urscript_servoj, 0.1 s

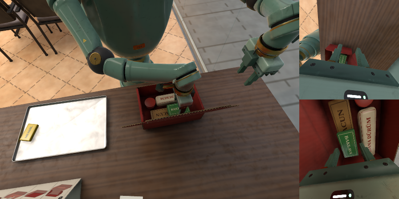R joints 66 -8 -74 61 91 -112 18, 476 80 877, 0 0 -100, -99 14 0, 63. L joints 77 42 -58 88 131 -142 -3, 521 285 1041, -4 1 -100, 99 -14 -4, 43. Torso joints 356. Base. Camera 750 -112 1482, -49 11 -86, 31 95 -5
servoj([1.1599, -0.1423, -1.2839, 1.0576, 1.5897, -1.9522, 0.3153]) # right
rq_move(110) # right
servoj([1.3391, 0.7399, -1.0066, 1.5316, 2.2889, -2.4862, -0.0549]) # left
rq_move(155) # left
set_torso([0.356])
set_base([0.000, 0.000, 0.0000])

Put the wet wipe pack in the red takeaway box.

servoj([1.2016, -0.0667, -1.2763, 1.2286, 1.7177, -2.0776, 0.4942]) # right
servoj([1.3396, 0.7396, -1.0073, 1.5320, 2.2891, -2.4863, -0.0539]) # left
set_base([0.000, 0.000, -0.0001])
